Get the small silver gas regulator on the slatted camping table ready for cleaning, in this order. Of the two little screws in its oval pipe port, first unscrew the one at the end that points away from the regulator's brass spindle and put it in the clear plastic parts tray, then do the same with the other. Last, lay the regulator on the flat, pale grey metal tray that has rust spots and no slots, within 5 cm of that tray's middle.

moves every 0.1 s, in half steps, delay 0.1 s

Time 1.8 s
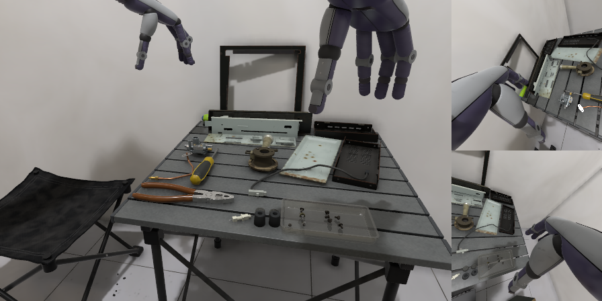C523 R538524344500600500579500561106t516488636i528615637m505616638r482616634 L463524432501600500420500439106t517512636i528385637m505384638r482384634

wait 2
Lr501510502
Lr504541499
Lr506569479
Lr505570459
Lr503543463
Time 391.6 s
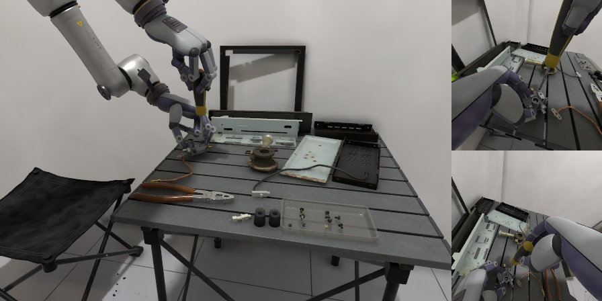C523 R483535412510596525591501459014t516536636i524569638m505563637r489528571 L478574425519579441405500469030t518471636i524426637m506421637r489472570

R504504502496396490500 Li501504499m499516494
R504504502498396489500 Li501504499m499516494
R506504500499402490500 Li501504499m499516494
R503504503499406490500t502522492m500498499 Lt494482495i501504499m499516494
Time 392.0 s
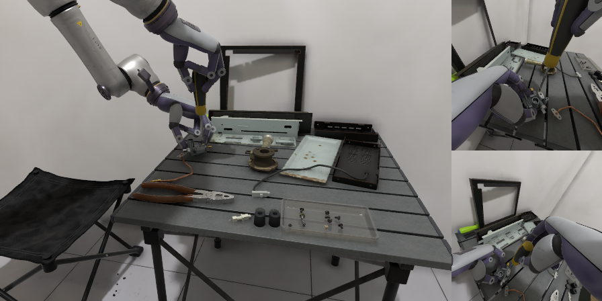C523 R484535412498597526593493536014t515536637i524569638m505563637r489528571 L478574425519579442405500469030t518471636i525426637m506421637r489472570

R503504503499412490500 Li501504499m499516494
R501504504498420491500 Li501504499m499516494
R504504504499426493500 Li501504499m499516494
R501504501500432492500 Li501504499m499516494
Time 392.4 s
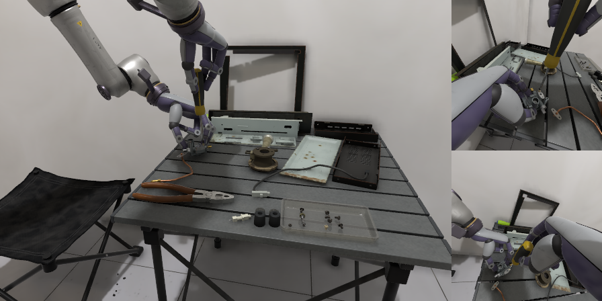C523 R484534413489597519553489584014t515536636i524569638m505563637r489528571 L478574425519579442405500469030t518471636i525426637m506421637r489472570

R501504501502440493500 Li501505499m499516494
R500504506500444494500 Li501505499m499516494
R500504506499448496500 Li501505499m499516494
R501504501502452496500t501523492 Li501505499m499516494
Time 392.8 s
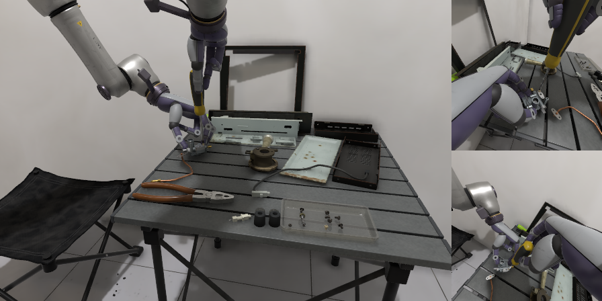C523 R484534414487598513510489599014t515536636i524569638m505563637r489528571 L478574425519579442405500469030t518471636i525426637m506421637r489472570

R500504503502456496500 Li501504499m499516494
R500504503501460499500 Li501504499m499516494
R500504503501462499500 Li501504499m499516494
R500504503501464499500 Li501504499m499516494
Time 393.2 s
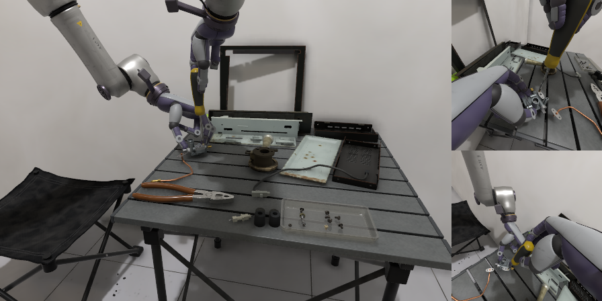C523 R484534414487599508477489597014t514536636i524569638m505563637r489528571 L478574425519579442405500469030t518471636i524426637m506421637r489472570

R498504504501464499500 Li501504499m499516494
R499504501501464499500 Li501504499m499516494
R497504500501464499500 Li501505499m499516494
R500506500500470500500 Lt493481494i501505499m499516494
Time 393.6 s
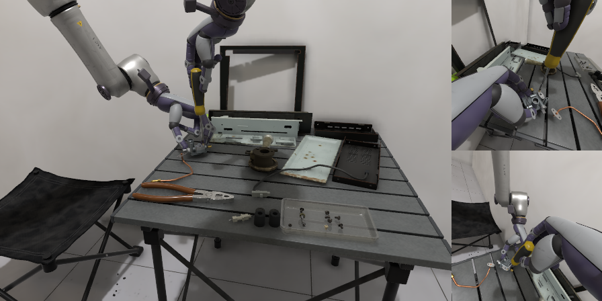C523 R484534414488599504452491587014t514536636i524569638m506564637r489528571 L478574425519579442405500469030t518471636i525426637m505421637r489472570

Li501505499m499516494
Li501505499m499516494
Li501505499m499517494
Li501505499m499517494
R497502500500498500500 Li501505499m499517494
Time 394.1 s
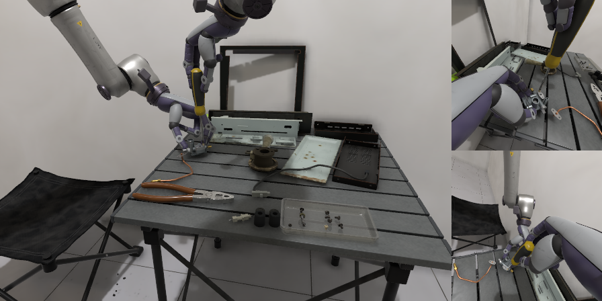C523 R484534414488599503443491582014t514536636i524569638m505564637r489528571 L478574425519579441405500469030t518471636i524426637m505421637r489472570

R497494500 Li501505499m499517494
R499486501501504501500 Li501504499m499516494
R501484504501522504500 Li501504499m499516494
R501486501501534504500 Lt495481495i501504499m499516494
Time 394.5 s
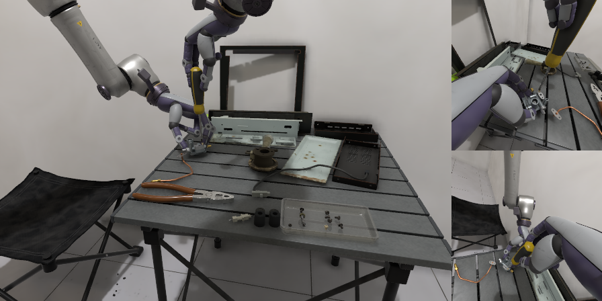C523 R484533414488599503444491582014t513536636i524569638m505564637r489528571 L478574425519579441405500469031t516471636i524427637m506421637r489472570

R501490499501538504500 Li501504499m499517494
R503494494501538504500 Lt496480494i501504499m499517494
R500498494500534503500 Li501504499m499517494
R499500499499532501500 Li501504499m499516494
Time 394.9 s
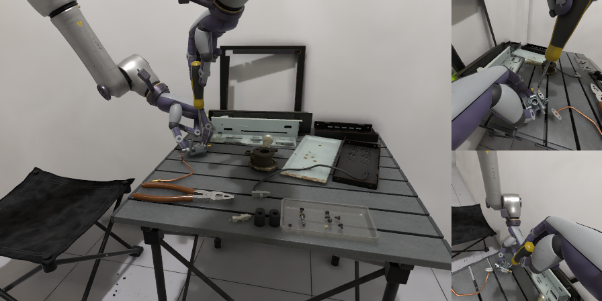C523 R484531414485599508469488594014t513536636i524569638m505564637r489528571 L478574425519579441405500469031t516471636i524427637m505422637r489472570

R499500501499532501500 Li501504499m499516494
R501500499500532503500 Li501504499m499517494
R501498499500536503500 Li501504499
R500498500500540503500 Li501504499
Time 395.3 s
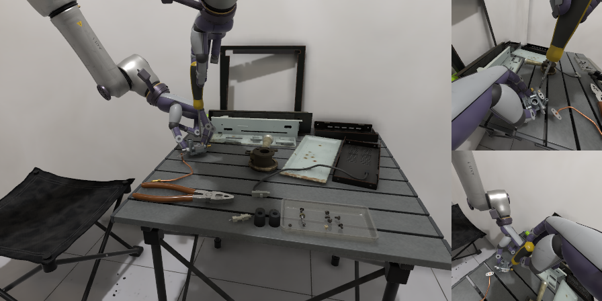C523 R484531413485598511493488599014t512536636i524569638m505564637r489528571 L478574425519579441405500469031t516471636i524427637m506422637r489472570

R499498501500540503500 Li501504499m499517493
R499500501500542503500 Lt496479494i501504499m499517493
R500500500501546504500t505522492m500495498 Li501505499m499517493
R500500500501552504500 Li501505499m499517493
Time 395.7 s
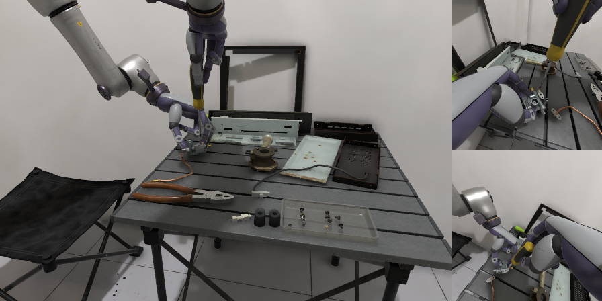C523 R484531413486598516524488596014t512536636i524569638m506564637r489528571 L478574425519579441405500469031t516471636i524427637m505422637r489472570

R501498501500554506500 Li501505499m499517493
R500498503500554506500 Li501505499m499517493
R500500500500562506500 Li501505499
R497500500500570506500 Lt497478494i501505500m499517494
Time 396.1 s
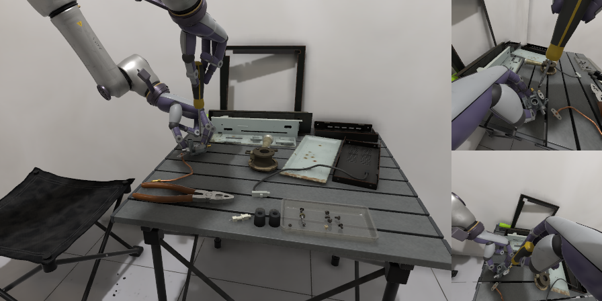C523 R484531413489597522560489579014t513536636i524569638m506564637r489528571 L478574425519579441405500469031t516471636i524427637m505422637r489472570

R497500497501576507500 Li501505500m499517494
R496500498501584507500 Lt497479494i501504499m499517494
R499500499501590510500 Lt496481495i501504499m499516494
R496500498501598510500 Lt496483495i501503499m499514495
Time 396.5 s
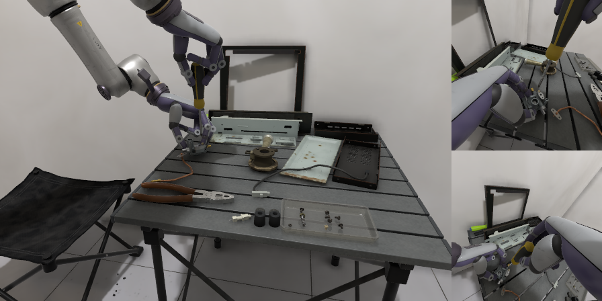C523 R484531412498596527594493534014t513536636i524569638m506564637r489528571 L478574425519579441405500469030t516471636i524427637m506422637r489472570

R494500500501604510500 Lt496484496i501502499m499514495
R496500501501608513500 Li501502499m499514495
R497500503501606513500 Li501502499m499514495
R496502501502598511500 Lt497482495i501503500m499515495
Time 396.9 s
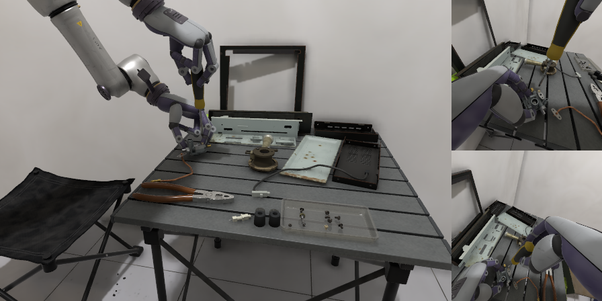C523 R483531412510596525591501459014t513536636i524569638m505564637r489528571 L478574425519579442405500469031t516471636i524427637m506422637r489472570

R496502501502580509500 Lt497480494i501504499m499516494
R498504504500552506500 Lt497479494i501504499m499516494
R500508500500522503500 Lt497480494i501504499m499516494
R501510499 Li501504499m499516494
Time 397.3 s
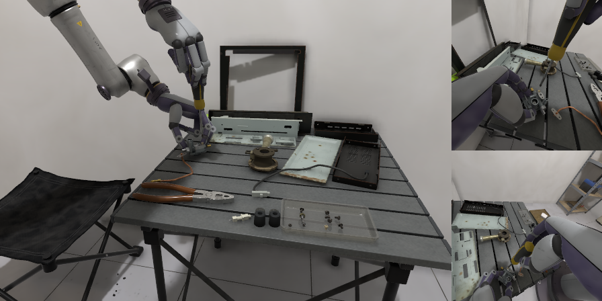C523 R482531412516597517552507415014t513536636i524569638m506564637r489528571 L478574425519579442405500469031t516471636i524427637m506422637r489472570

R501510501 Lt498479494i501505499m499516494
R501508501 Li501505499m499517494
Lt498478494i501505499m499517494
Li501505499m499517494
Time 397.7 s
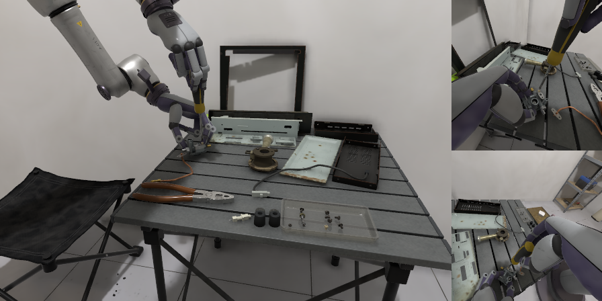C523 R482533412516597517550507414014t513536636i524569638m505564637r489528571 L478574425519579442405500469031t517471636i524427637m505422637r489472570

Lt498479494i501505499m499517494
Li501505499m499516494
R499502501 Li501505499m499516494
R499506501 Lt497480494i501504499m499516494
R497508500 Li501504499m499516494
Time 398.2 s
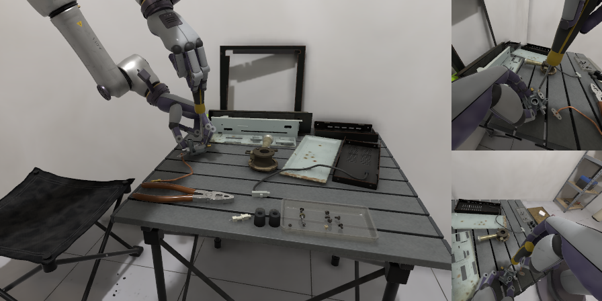C523 R482534412516597517550507414014t513536636i524569638m505564637r489528571 L478574425519579442405500469031t517471636i524427637m506422637r489472570

R499510501 Li501504499m499516494
R499508501 Li501505499m499516494
R500506500 Lt497479494i501505499m499517494
Rt505523492 Li501506499m499517494
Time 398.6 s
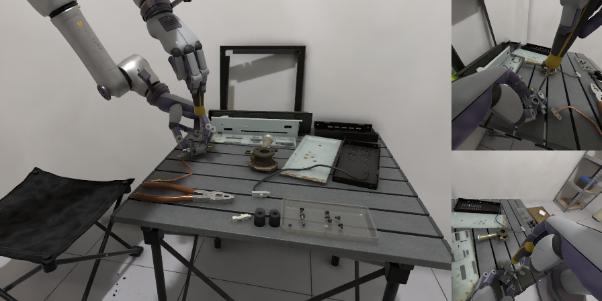C523 R482535412516597517550507414014t513536636i524569638m506564637r489528571 L478574425519579442405500469030t518471636i525426637m505421637r489472570

Li501506499m499517494
Li501505499m499517494
R500500500 Li501505499m499517494
R500492500 Lt496480494i501505499m499516494
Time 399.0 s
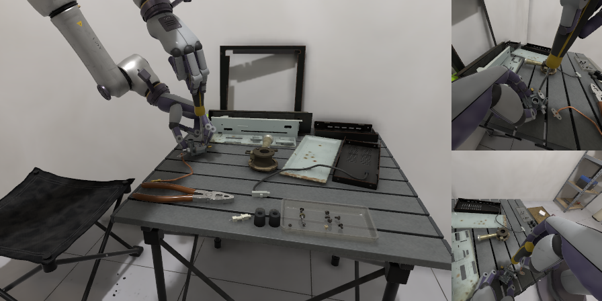C523 R482535412516597517550507414014t513536636i524569638m505564637r489528571 L478574425519579442405500469030t518471636i524427637m506421637r489472570

R500490500 Lt496481495i501504499m499516494
Li501504499m499516494
R500500500 Lt496482495i501504499m499516494
R500504500 Li501504499m499516494
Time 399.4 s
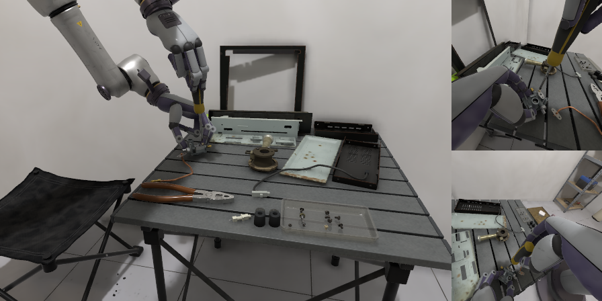C523 R482533412516597517550507414014t513536636i524569638m505564637r489528571 L478574425519579442405500469031t517471636i524427637m506422637r489472570

Li501503499m499515494
Li501503499m499515494
Li501504500m499515495
Lt496480494i501504499m499516494
Lt496479494i501505499m499517494
Li501505499m499516494
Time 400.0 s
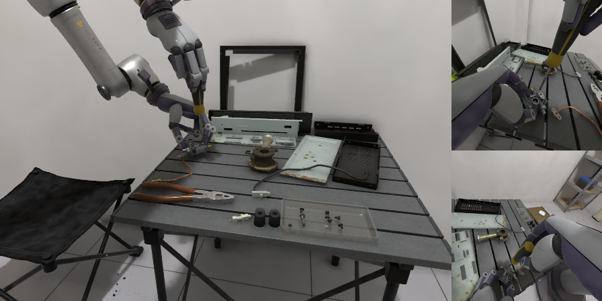C523 R482534412516597517550507414014t513536636i524569638m506564637r489528571 L478574425519579442405500469031t517471636i524427637m506422637r489472570

R501502501 Lt496480494i501504499m499516494
R501506501 Li501504499m499516494
R500510500 Lt496481494i501504499m499516494
R500508500 Li501504499m499516494
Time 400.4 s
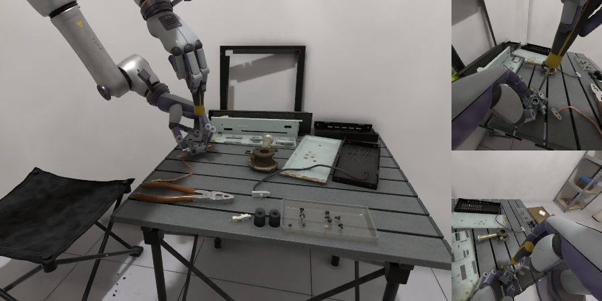C523 R482534412516597517550507414014t513536636i524569638m506564637r489528571 L478574425519579442405500469031t517471636i524427637m505422637r489472570

Li501504499m499516494
Lt495480494i501505499m499517494
Lt495479494i501505499m499517494
Li501506499m499517494
R501506501499488499500 Li501505499m499517494
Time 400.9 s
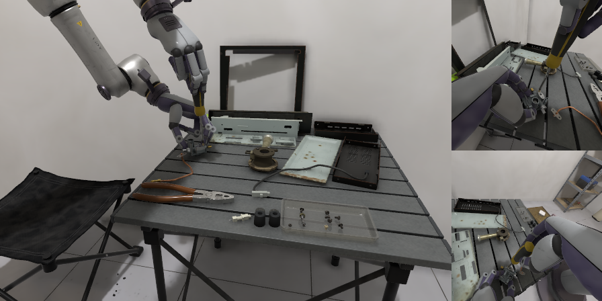C523 R482535412516597517550507414014t513536636i524569638m505564637r489528571 L478574425519579442405500469030t518471636i524426637m506421637r489472570

R501506499500468497500 Li501505499m499517494
R503506494500442494500 Lt495480495i501505499m499517494
R503506497498422491500 Lt495481495i501505499m499517494
R504504499496408490500 Li501504499m499516494
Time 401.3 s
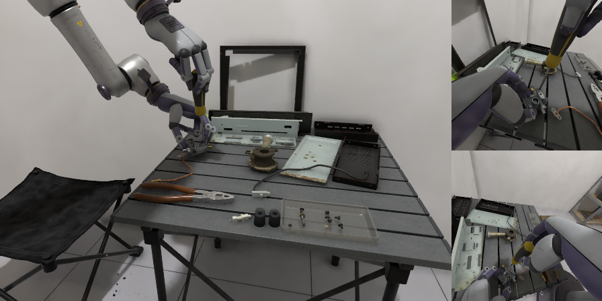C523 R483535412514597522575505434014t514536636i524569638m505563637r489528571 L478574425519579442405500469030t518471636i524426637m505421637r489472570

R506504497498400489500 Lt494482495i501504499m499516494
R506506497498396489500 Lt494483495i501504499m499515494
R506504503496394490500 Lt494484495i501503499
R506504503496396490500 Li501503499m499515495
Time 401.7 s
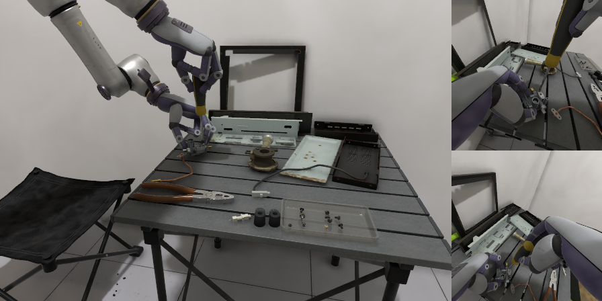C523 R484535412503596527600496503014t515536636i524569638m505563636r489528571 L478574425519579441405500469030t518471636i524426637m505421637r489472570

R504504502498400489500 Li501503499m499515495
R503504503499406490500 Lt495481494i501505499m499516494
R500506503499414490500 Lt495479494i501506499m499517494
R500504500499422490500t502524492i498479492m500498500 Li501506499
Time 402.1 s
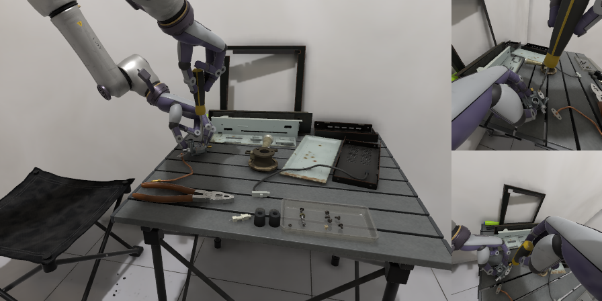C523 R485535413492597523572490569014t515536636i524569638m505563636r489528571 L478574425519579442405500469030t518471636i525426637m505421637r489472570

R503504503499428493500 Li501506499
R503506503500434494500 Li501506499m499517494
R500506503500442494500 Lt494480494i501505499m499517494
R500506503500444494500t502522493i499480493 Li501505499m499517494
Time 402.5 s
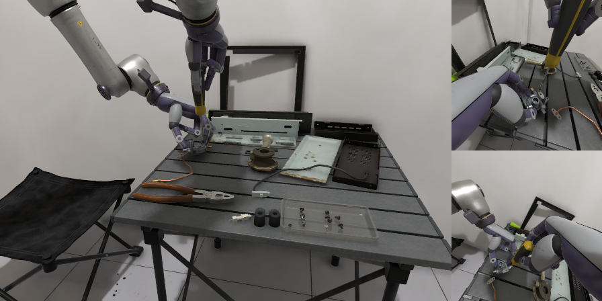C523 R485535413487598516527488595014t514536636i524569638m506563637r489528571 L478574425519579442405500469030t518471636i524426637m505421637r489472570

R499506501500448494500 Lt494481495i501504499m499516494
R499506501500454497500t502520493 Lt494482495i501504499m499516494
R498506504500456497500t502519493i499481493 Li501504499m499516494
R500506503500460497500t501518494i499482494m500498499 Lt494483495i501504499m499516494
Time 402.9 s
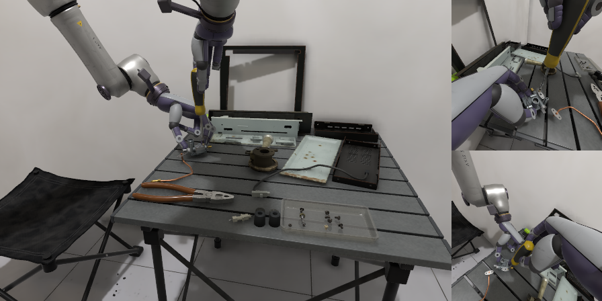C523 R485534414487599510490489599014t514536636i524570639m506563637r489528571 L478574425519579442405500469030t518471636i524426637m506421637r489472570

R499506501501464499500t501517495 Li501504499m499515494
R499504501501464499500t501519494i499481493 Li501504499
R497504500501464499500 Li501504499m499515495
R499506499501464499500 Li501504499m499515495
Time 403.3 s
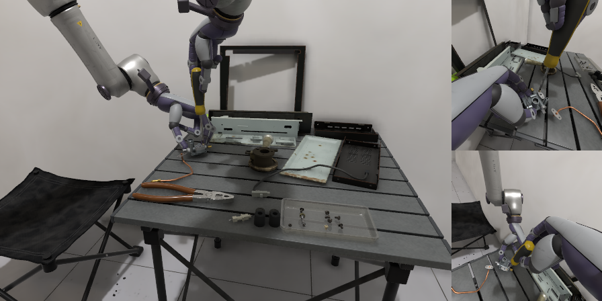C523 R484534415488599506462490592014t514536636i524570638m506563637r489528571 L478574425519579442405500469030t518471636i524426637m505421637r489472570

R497506500500464497500 Lt494482495i501504499m499515495
R497506500499474499500 Li501504499m499516494
Li501504499m499516494
Rt502520493i499481493m500497498 Li501504499m499516494
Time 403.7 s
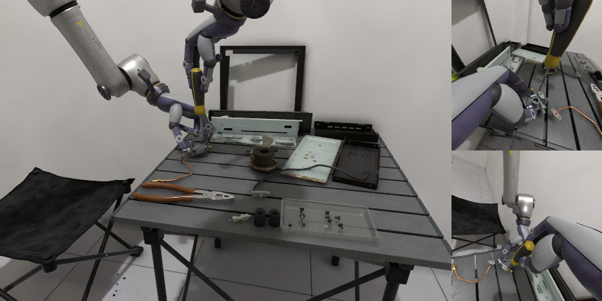C523 R484534414489599503443491582014t514536636i524570638m506563637r489528571 L478574425519579442405500469030t518471636i524426637m506421637r489472570

R499506499 Li501504499m499516494
Ri499480493 Li501504499m499516494
R499500499t502521492i499479492m500496498 Li501504499m499516494
R499492499500498500500t502523492m500495498 Li501504499m499516494
R500486500501508501500i498478492 Li501504499m499516494
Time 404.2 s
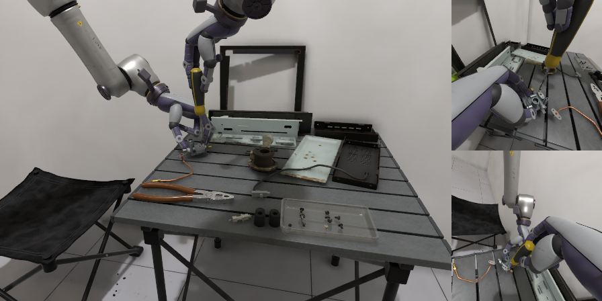C523 R484534414488599503443491582014t514536636i524570638m506564637r489528571 L478574425519579441405500469030t518471636i524427637m506421637r489472570

R503484503501526504500t503524492 Lt494481494i501504499m499516494
R504486502501536507500 Li501504499m499516494
R501492499501538504500 Li501504499m499516494
R500498494500536503500t504522492i499480492m500496498 Lt495480494i501505499m499517494
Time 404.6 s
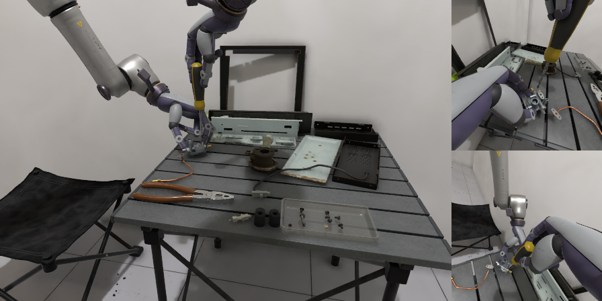C523 R484531415486599506458489590014t513536636i524569638m506564637r489528571 L478574425519579441405500469031t516471636i524427637m506421637r489472570

R499500493499532501500t503521493i499481493m500496499 Lt496479494i501505499m499517494
R500500497499530501500t503520493m500497499 Li501505499m499517494
R497500500499530501500i499482493 Li501505499m499517494
R501500499500532503500t504519494 Li501505499m499517494
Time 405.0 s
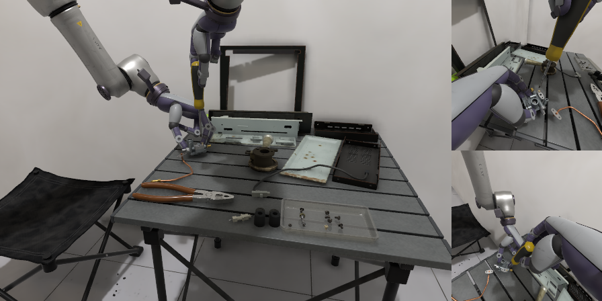C523 R484531414485598510482488598014t512536636i524569638m506564637r489528571 L478574425519579441405500469031t516471636i524427637m506422637r489472570

R501498499500536503500 Li501505499m499517494
R500498500500540503500 Li501505499m499517494
R497500500500540503500 Li501505499m499517494
R496500501499540501500 Li501505499m499517494
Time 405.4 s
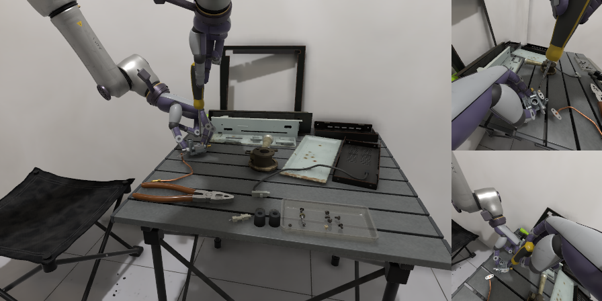C523 R484531413486598514509487599014t513536636i524569638m506564637r489528571 L478574425519579441405500469031t516471636i524427637m506422637r489472570

R497498500500546503500 Li501504499m499517494
R497498500501552504500 Li501504499m499517494
R500500503498552504500 Li501504499m499517494
R498500504498552504500 Li501504499m499517494
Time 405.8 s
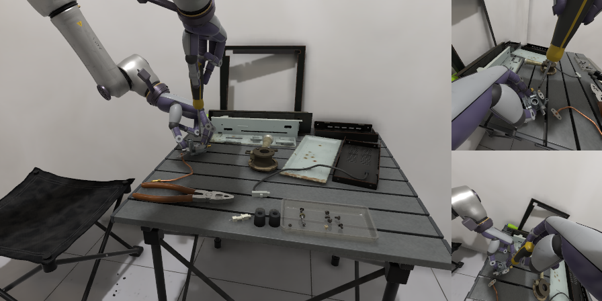C523 R484531413488597519543488589014t513536636i524569638m505564637r489528571 L478574425519579441405500469031t516471636i524427637m506422637r489472570

R500498503500562506500 Li501505499m499517494
R497500497501572507500 Li501505499m499517494
R496500496501576507500 Lt497479494i501505499m499517494
R499500499500584508500 Li501505499m499517494
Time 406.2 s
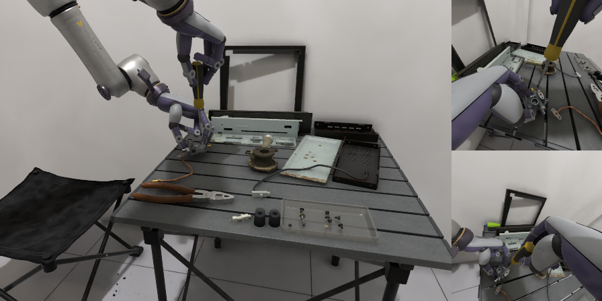C523 R484531413493597523579491560014t513536636i524569638m505564637r489528571 L478574425519579441405500469031t516471636i524427637m506422637r489472570

R500500503498592510500 Li501505499m499517494
R499500501499600511500 Li501505499m499517494
R496500501499604511500 Li501505499m499517494
R496500501499608511500 Li501505499m499517494
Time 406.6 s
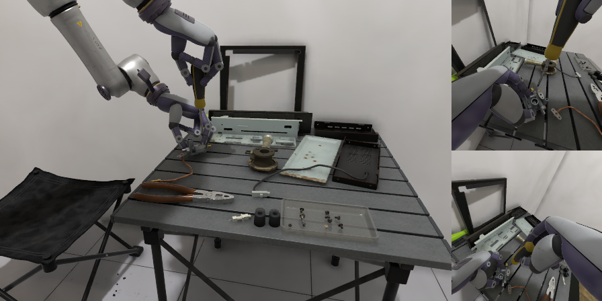C523 R484531412503597525600498496014t513536636i524569638m506564637r489528571 L478574425519579441405500469031t516471636i524427637m506422637r489472570

R499500501501606513500 Li501505499m499517494
R497502500502596511500 Li501505499m499517494
R501502501501578510500 Li501505499m499517494
R501504501500548506500 Li501504499m499517494
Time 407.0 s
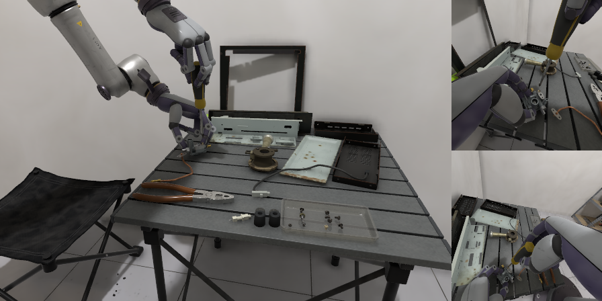C523 R483531412512598519568506427014t513536636i524569638m505564637r489528571 L478574425519579442405500469031t516471636i524427637m506422637r489472570

R503508500500520503500 Li501504499m499517494
R503510500 Li501504499m499517494
R503512500 Li501504499m499517494
Li501505499m499517494
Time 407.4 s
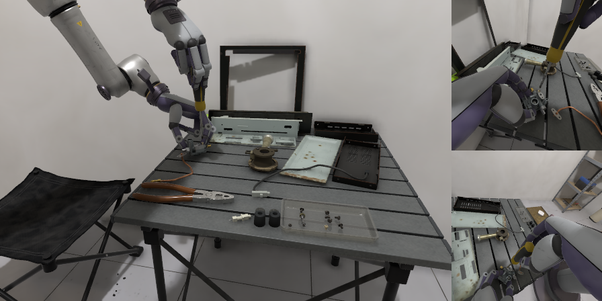C523 R483532412512598516550508414014t513536636i524569638m506564637r489528571 L478574425519579441405500469031t516471636i524427637m506422637r489472570

Lt498479494i501505499m499517494
Li501505499m499517494
Li501505499m499517494
Li501505499m499517494
R500502500 Li501505499m499517494
R499506499t505519494 Li501505499m499517494
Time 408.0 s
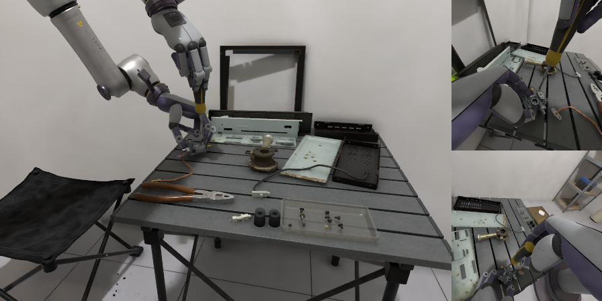C523 R483533412513598516550508414014t513536636i524569638m506564637r489528571 L478574425519579441405500469031t517471636i524427637m506422637r489472570

R499508499 Li501505499m499517494
R500510500 Li501505499m499517494
R501508501 Li501505499m499517494
Li501505499m499517494
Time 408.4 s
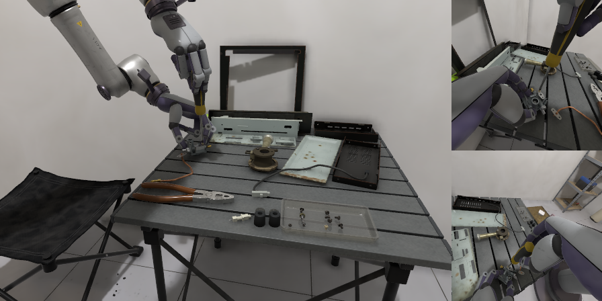C523 R483535412513598516550508414014t513535637i524569638m506564637r489528571 L478574425519579441405500469030t517471636i524427637m505421637r489472570

Rt505521493i499482493 Lt496480494i501505499m499517494
Li501505499m499517494
Li501505499m499516494
R499506499500486497500 Lt495481495i501505499m499516494
R500506500499466496500 Li501505499m499516494
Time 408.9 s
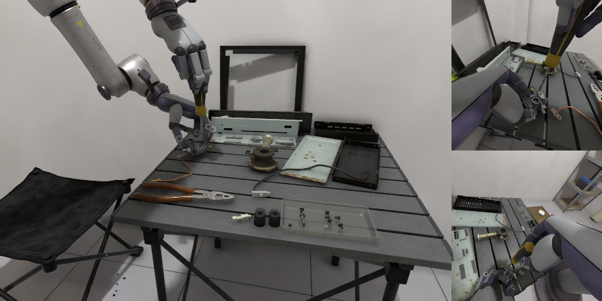C523 R483535412513598516550508414014t513536636i524569638m506563637r489528571 L478574425519579442405500469030t518471636i524426637m506421637r489472570

R501506501497442494500t504523492i499480493m500496498 Li501505499m499516494
R501506499499422493500 Li501504499m499516494
R501504499498408491500 Lt495482495i501504499m499516494
R501504501496400490500m500497499 Li501504499m499516494
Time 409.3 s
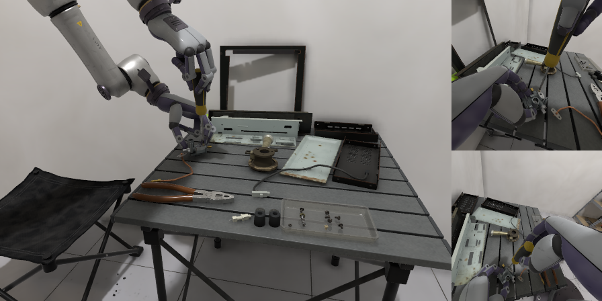C523 R483535413510597520580504441014t514536637i524569638m505563636r489528571 L478574425519579441405500469030t518471636i524426637m506421637r489472570

R500504500498398489500 Li501504499m499516494
R500504500498396489500 Li501504499m499516494
R499504501498396489500 Li501504499m499516494
R499504501498398489500 Lt494482495i501504499m499516494
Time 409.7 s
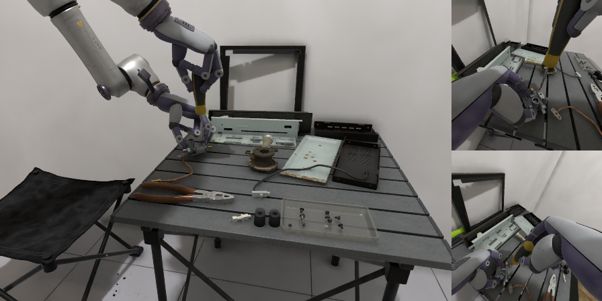C523 R484535413501597523599496513014t514536636i524569638m506563636r489528571 L478574425519579441405500469030t518471636i524426637m506421637r489472570

R501504501498402491500t503521493m500498500 Li501504499m499516494
R500504500498410491500 Li501504499m499516494
R499504501498420491500 Li501504499m499516494
R499504501499426493500t502520493i499481493 Li501504499m499516494
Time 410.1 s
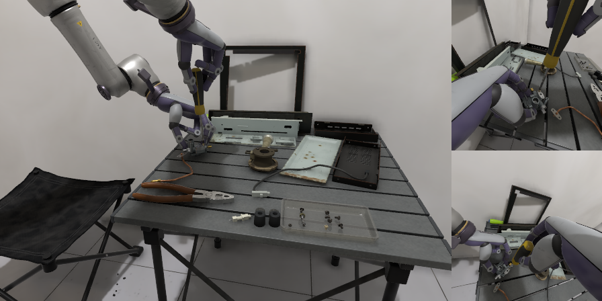C523 R484535413493598519565490576014t515536636i524569638m505563637r489528571 L478574425519579441405500469030t518471636i524426637m505421637r489472570

R501506499500436494500m500499499 Li501504499m499516494
R500506500500442494500 Li501504499m499516494
R499504501500444494500 Li501504499m499516494
R499504499500446494500t502521493i499480493m500497499 Li501505499m499516494
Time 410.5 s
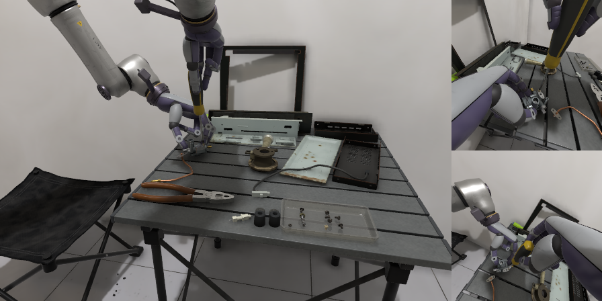C523 R484535414490599514520489597014t514536636i524570638m506563637r489528571 L478574425519579441405500469030t518471636i525426637m505421637r489472570

R500506500500452497500t502522492i499479492 Li501505499m499516494
R500506500500456497500t502523492m500496499 Lt494481494i501505499m499516494
R500504500500460497500t502522492 Li501505499m499516494
R496504501500464497500 Li501504499m499516494
